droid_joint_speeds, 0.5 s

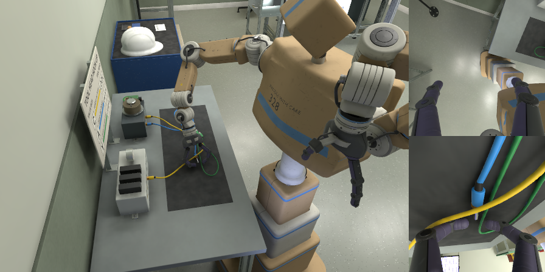R joints 70 55 -114 98 -31 10 -39, 307 -240 5, -3 54 -84, -98 17 14, 26, tips 0 -22 130, 0 21 130. L joints -4 146 44 114 -84 63 -125, 256 319 473, 0 0 -100, 0 -100 0, 126, tips 0 75 146, 0 -74 147. Torso joints 621. Base. Camera 696 582 975, -34 -67 -66, -89 46 -1

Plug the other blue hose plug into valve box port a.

[0.01, 0.18, -0.03, -0.07, -0.03, 0.16, -0.19, 0.79, 0.000, 0.000, 0.000, 0.000, 0.000, 0.000, 0.00, 0.00, 0.00, 0.00, 0.00, 0.00, 0.00, 0.00, 0.000, 0.000, 0.000, 0.000, 0.000, 0.000, 0.000, 0.000, 0.000, 0.000]
